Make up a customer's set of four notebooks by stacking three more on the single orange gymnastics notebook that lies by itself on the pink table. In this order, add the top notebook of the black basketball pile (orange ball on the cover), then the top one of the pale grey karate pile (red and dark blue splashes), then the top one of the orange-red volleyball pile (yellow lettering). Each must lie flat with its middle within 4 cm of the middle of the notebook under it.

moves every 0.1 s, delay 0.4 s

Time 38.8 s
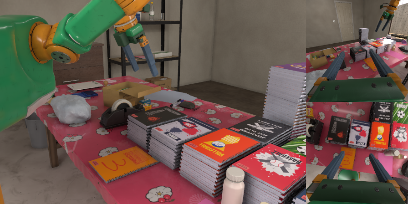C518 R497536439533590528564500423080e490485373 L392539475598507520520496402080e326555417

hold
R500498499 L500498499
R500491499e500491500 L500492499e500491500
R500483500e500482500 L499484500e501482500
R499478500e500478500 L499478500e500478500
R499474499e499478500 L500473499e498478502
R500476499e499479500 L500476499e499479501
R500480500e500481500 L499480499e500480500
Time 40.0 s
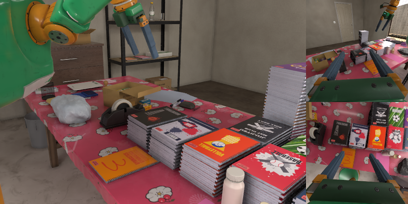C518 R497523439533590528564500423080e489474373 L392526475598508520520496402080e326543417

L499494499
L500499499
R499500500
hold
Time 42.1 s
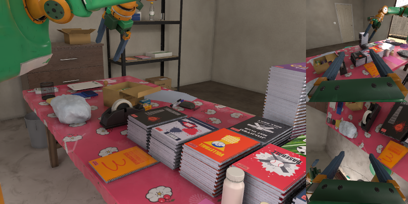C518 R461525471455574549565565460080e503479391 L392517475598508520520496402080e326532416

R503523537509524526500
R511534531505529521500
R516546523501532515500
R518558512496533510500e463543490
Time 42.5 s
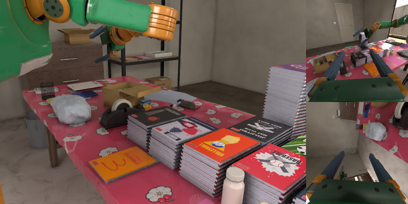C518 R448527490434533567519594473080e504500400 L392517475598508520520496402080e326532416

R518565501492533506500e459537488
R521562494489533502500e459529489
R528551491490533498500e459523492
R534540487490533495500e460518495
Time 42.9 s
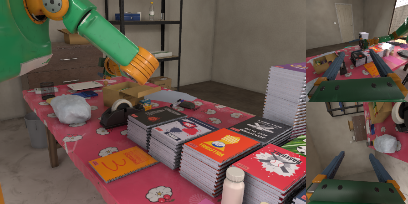C518 R451544502461511592481596480080e492524400 L392517475598508520520496402080e326532416

R535533481489532494500e461513497
R531531475487530494500e461510499
R523529470486527495500e463507499
R518527466486524496500e467504500
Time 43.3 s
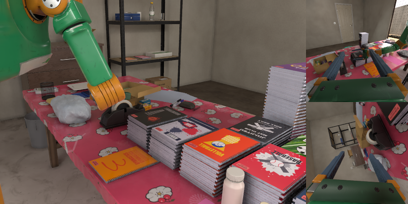C518 R461568500508523597469593481080e473539395 L392517475598508520520496402080e326532416

R513523466487520497500e472501500
R509519468488517498500e476500500
R506514473490514499500e481500500
R504510480493510500500e486499501
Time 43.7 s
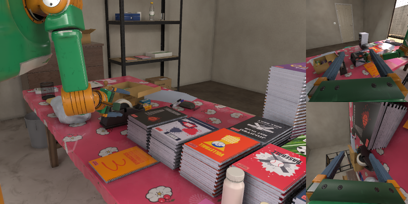C518 R472581489548537579467592477080e457543394 L392517475598507520520496402080e326532416

R503506487496506500500
hold
R501501498499501500500
hold
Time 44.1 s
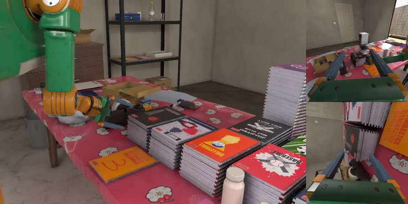C518 R475588477565547560464588470080e446544394 L392517475598507520520496402080e326532417

hold
R503502502
R507504505
R512509509
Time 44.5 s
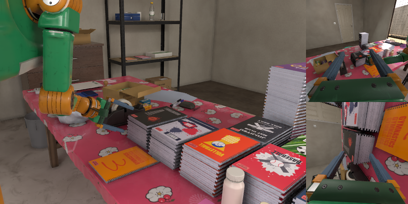C518 R476589475567549556463587469080e444543394 L392517475598507520520496402080e326532416

R516513513
R517515514
R517514513501500500500
R513511510
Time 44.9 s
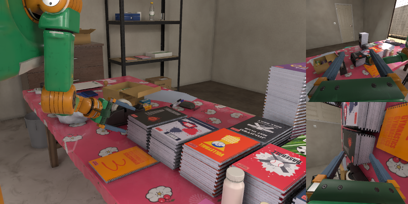C518 R478591477567549556463587469080e445543395 L392517475598507520520496402080e326532416

R508507506
hold
hold
hold
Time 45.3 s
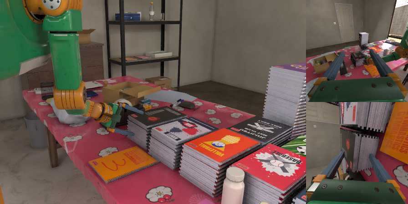C518 R485597483568548556463588470080e449544404 L392517475598507520520496402080e326532416

hold
hold
R500502500
R500505500
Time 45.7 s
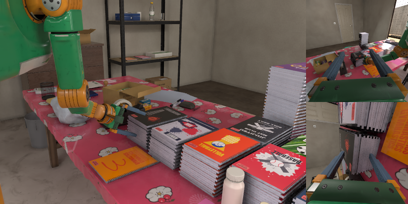C518 R486598484568548556463588469080e450543406 L392517475598507520520496402080e326532416

R500506500
R499506499
R499505499
R500505500
R500506500
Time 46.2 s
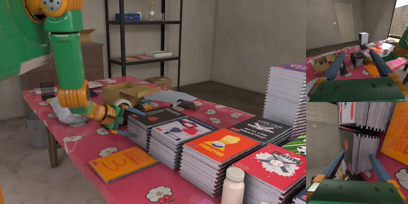C518 R486599484568548556463588469080e450543407 L392517475598507520520496402080e326532416

R499506499
R499505499
R500500499
hold
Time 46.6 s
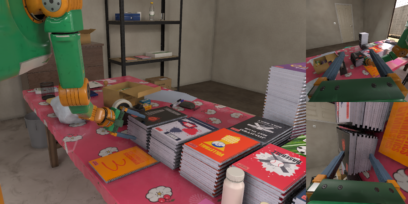C518 R486602484567548556463588469080e450543409 L392517475598507520520496402080e326532416

hold
hold
hold
hold
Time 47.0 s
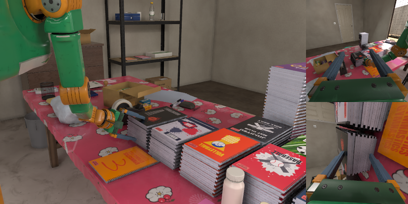C518 R486603484568548556463588470080e450543410 L392517475598507520520496402080e326532416

R500501500
R498502499
R492502494
R486502489499499501500
R482502486
R481502484
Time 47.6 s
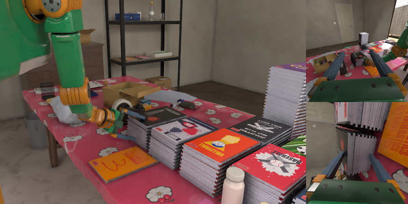C518 R486603484568548556463588469080e450543410 L392517475598507520520496402080e326532416

R483502486
R486501489500500500500
R492499493502500498500
R499495498505500495500
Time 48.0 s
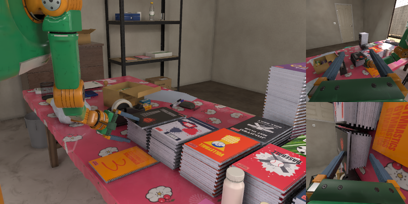C518 R479603480567548556463588469080e448543406 L392517475598507520520496402080e326532416

R508486505508500492500
R514478510509500490500
R517474512509501490500
R516474512509501491500
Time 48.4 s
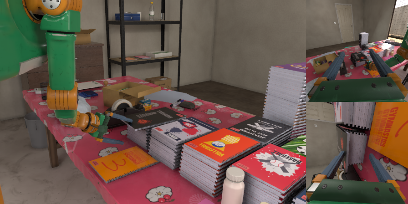C518 R474602476568545558465589471080e445544403 L392517475598507520520496402080e326532416

R512480509507500493500
R510485506505500495500
R506492502503500497500
hold
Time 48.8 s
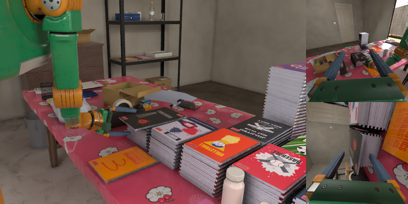C518 R480593481574527562479596483080e447543406 L392517475598507520520496402080e326532416

hold
hold
hold
hold
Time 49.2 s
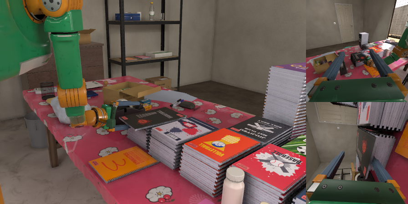C518 R484588483575518563485598489080e449543408 L392517475598507520520496402080e326532416

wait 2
R500500499500500500460
R500500499500500500460
R500500499500500500460
R501500499500500500460
R501500499500500500466
hold
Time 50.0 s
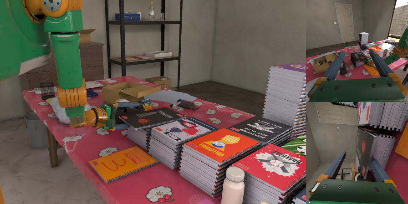C518 R483588483575518563485598489061e449543408 L392517475598507520520496402080e326532416

hold
hold
hold
hold
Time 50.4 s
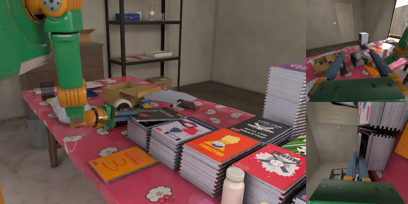C518 R484588483575518563485598489006e449543408 L392517475598507520520496402080e326532416

R498495498
R495489495
R492482491501500500500
R489477485
R486480476501499500500
R484486467501498500500
R482492460500498500500
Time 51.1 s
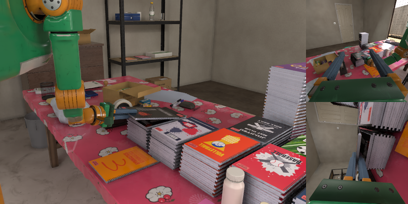C518 R482585482575520563484598488006e449544405 L392517475598507520520496402080e326532416

R481497456500498500500
R480499455500498500500
R480500454499498500500
R482501456499499501500
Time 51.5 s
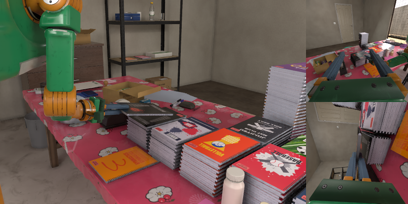C518 R475577470573521565483598488006e447543390 L392517475598507519520496402080e326532416

R485504460499499501500
R490513471499499501500
R495523482499499502500
R501532491498500503500
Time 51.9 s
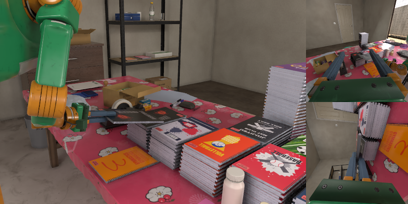C518 R465577450571523567481597486006e447537374 L392517475598507519520496402080e326532417

R505537497496500504500
R506536500496500504500
R505533499497500503500
R503525499498500503500
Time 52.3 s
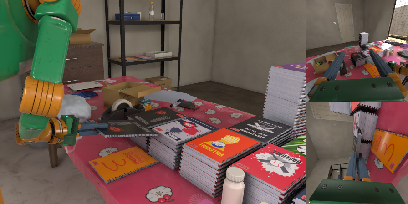C518 R461584439569526568479596484006e446534369 L392517475598507520520496402080e326532416

R502516500
R501508500499500501500
hold
hold
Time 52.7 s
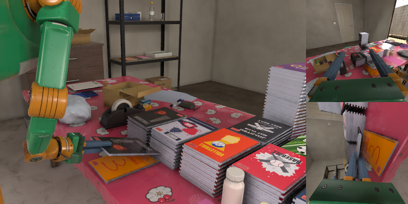C518 R464599438567532567475595480006e446538377 L392517475598508520520496402080e326532416

hold
R501500499500500500540
R501500499500500500540
R500500500501500499540
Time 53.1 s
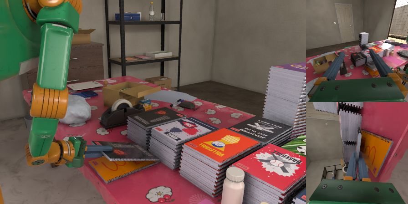C518 R464602439567534566473594479006e445540379 L392517475598507520520496402080e326532416

R500500500501500499540
R500500500500500500534
hold
hold
hold
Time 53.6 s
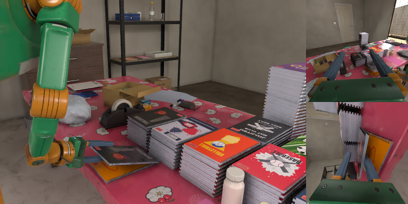C518 R464602438567534566473594479046e445540380 L392517475598507520520496402080e326532416

R502501500499500502500
R504503502496500504500
R505506503494500506500
R503508501493500508500
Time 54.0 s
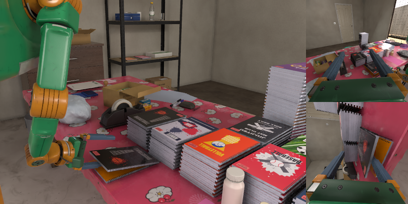C518 R464602439567534566473594479080e445540380 L392517475598507520520496402080e326532416

R498508497494500508500
R491508493495500506500
R488507490496500505500
R487507488497500504500
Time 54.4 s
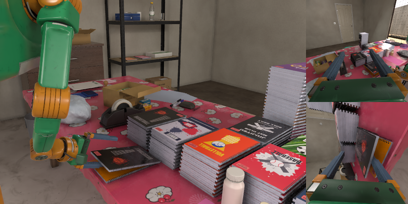C518 R465604439564543563467590473080e447539377 L392517475598507520520496402080e326532416

R487504488498500503500
R486498488498500502500
R488492490
R493489493
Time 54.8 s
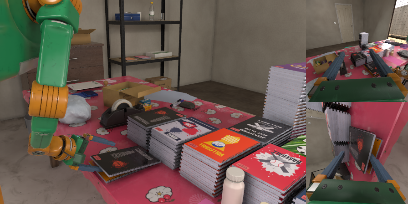C518 R461607436560553560459585466080e447537374 L392517475598507520520496402080e326532416

R497491497
R500496499
R501499500
hold
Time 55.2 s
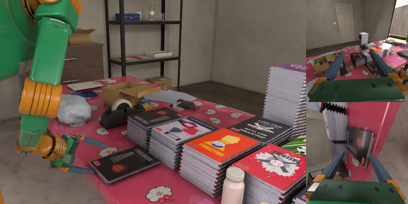C518 R455605431559556559457583465080e445535371 L392517475598507520520496402080e326532416

hold
R508499502501500499500
R517497505
R530495508501501499500
R541493511501501498500
